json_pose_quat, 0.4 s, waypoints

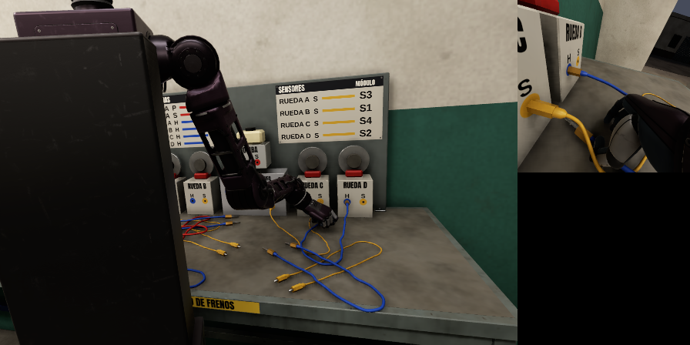R 366 -521 7, 35 -26 -90, -60 -80 0, 13, tips 14 21 90, 14 58 91, 5 36 62, -8 34 55, -18 33 50. Base. Camera -543 -204 423, 97 -11 -22, -13 -99 -7
{"arm": {"position": [0.366, -0.521, 0.007], "rotation": [0.070, 0.925, -0.306, 0.212], "gripper": 0.013, "thumb": [0.014, 0.021, 0.090], "index": [0.014, 0.058, 0.091], "middle": [0.005, 0.036, 0.062], "ring": [-0.008, 0.034, 0.055], "little": [-0.018, 0.033, 0.050]}, "base": [0.000, 0.000, 0.000]}

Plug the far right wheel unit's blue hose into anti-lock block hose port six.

{"arm": {"position": [0.372, -0.517, 0.013], "rotation": [0.075, 0.917, -0.329, 0.213], "gripper": 0.000, "thumb": [0.015, 0.030, 0.087], "index": [0.016, 0.049, 0.088], "middle": [0.005, 0.036, 0.061], "ring": [-0.008, 0.034, 0.054], "little": [-0.018, 0.033, 0.048]}}
